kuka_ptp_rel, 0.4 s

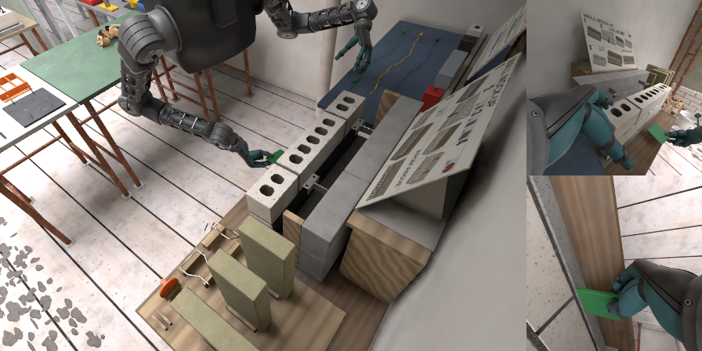R joints -38 11 -24 119 16 -39 136, 296 -14 786, 59 80 -14, 2 -19 -98, 4, tips 15 35 124, 24 54 125, 6 54 125, -10 42 56. L joints -29 34 45 122 103 -86 -5, 323 370 1040, -14 -70 -70, -96 27 -9, 96, tips 15 12 123, 21 -106 124, 4 -106 125, -13 -107 122. Torso joints 400. Base. Camera 905 -542 1672, -50 39 -78, 67 74 -6

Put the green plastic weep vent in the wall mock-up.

R: PTP_REL {A1 10.10, A2 2.03, A3 -6.13, A4 5.21, A5 -9.18, A6 -22.04, A7 2.38}
R: GRIP(0.0)
L: PTP_REL {A1 -0.06, A2 -0.07, A3 -0.02, A4 -0.05, A5 -0.04, A6 0.00, A7 -0.14}
SET_torso({t1 0.9})
